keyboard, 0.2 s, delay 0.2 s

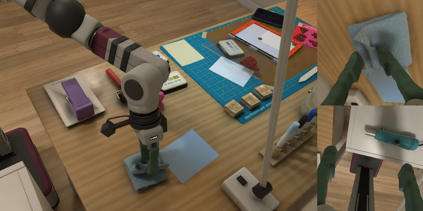R -277 314 160, 0 100 0, -82 0 -57, 100. L 26 550 304, 14 94 -31, -38 34 86, 24. Camera 1357, 7 75 66, 100 -9 0

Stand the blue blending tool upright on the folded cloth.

L> a7 r12 w32 i1 q13 j3 z30
